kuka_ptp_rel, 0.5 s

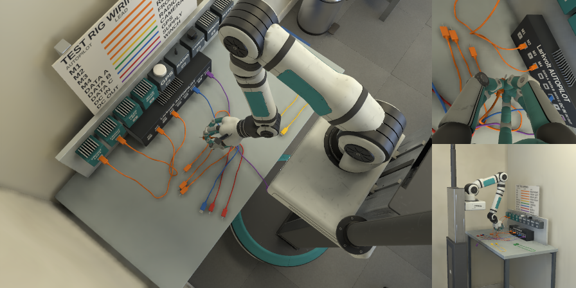R joints -5 64 138 -22 -68 97, 430 124 946, 61 41 -67, 36 -91 -23, 5, tips 0 -9 141, 7 -2 140, 5 7 141, -3 13 143, -11 -11 143. Torso joints 918. Base. Camera 192 420 2126, 16 -24 -96, -79 -61 2

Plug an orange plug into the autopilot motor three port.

PTP_REL {A1 -14.83, A2 -0.78, A3 -9.05, A4 30.12, A5 4.67, A6 13.53}
GRIP(6.6)
